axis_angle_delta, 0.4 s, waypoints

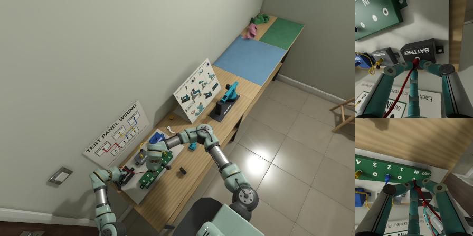R 525 -76 954, 5 25 -97, 19 95 26, 9, tips 0 -8 147, 13 7 148, -12 6 149. L 687 62 917, 10 -34 -94, -25 90 -35, 13, tips 0 22 147, 9 -5 148, -9 -6 148. Base. Camera 122 7 2069, 40 -35 -85, -76 -64 -10

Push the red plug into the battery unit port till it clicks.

right position: 0.0 0.0 0.0; gripper: 0.0; index: -0.4 -0.1 -0.2; middle: 0.5 -0.1 -0.2
left position: 0.0 0.0 0.0; gripper: 0.0; thumb: 0.0 0.1 0.0; index: -0.9 0.5 -0.4; middle: 0.8 0.6 -0.5
base: 0.0 0.0 0.0
